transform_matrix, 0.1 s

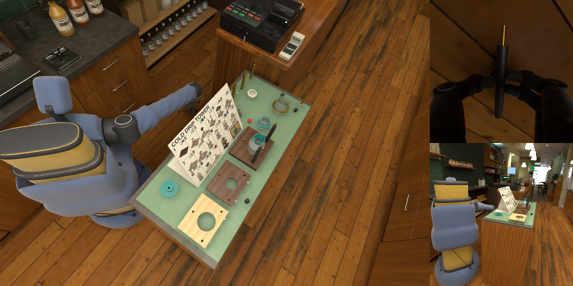R 722 -687 39, 1 -1 -100, -99 13 -1, 14, tips 0 -20 159, 15 16 160, -15 16 160. Base. Camera -626 -487 1910, 45 -17 -88, -21 -97 8
matrix: -0.128 -0.992 0.010 0.722 -0.992 0.128 -0.005 -0.687 0.004 -0.010 -1.000 0.039; gripper: 0.014; thumb: 0.000 -0.020 0.159; index: 0.015 0.016 0.160; middle: -0.015 0.016 0.160
base: 0.000 0.000 0.000

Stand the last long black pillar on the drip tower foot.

matrix: -0.128 -0.992 0.010 0.722 -0.992 0.128 -0.005 -0.687 0.004 -0.010 -1.000 0.044; gripper: 0.000; thumb: 0.000 -0.017 0.157; index: 0.015 0.013 0.159; middle: -0.015 0.013 0.159
